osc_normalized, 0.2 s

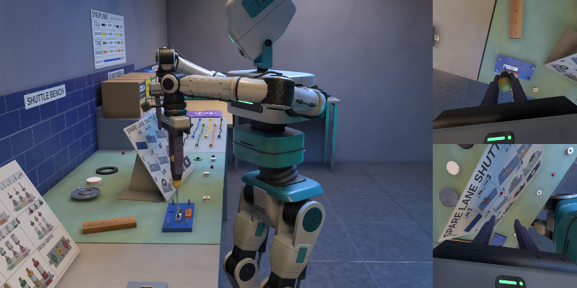R 380 -170 249, 0 1 -100, -97 26 0, 54. L 507 150 187, 0 0 -100, -12 -99 0, 29. Base. Camera 1031 1238 565, -51 -83 -24, -85 52 -1

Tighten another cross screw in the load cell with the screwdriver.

[0.000, 0.000, 0.000, 0.000, 0.000, 0.000, 0.15, -0.002, 0.000, 0.027, -0.002, -0.011, 0.314, 1.00, 0.000, 0.000, 0.000]
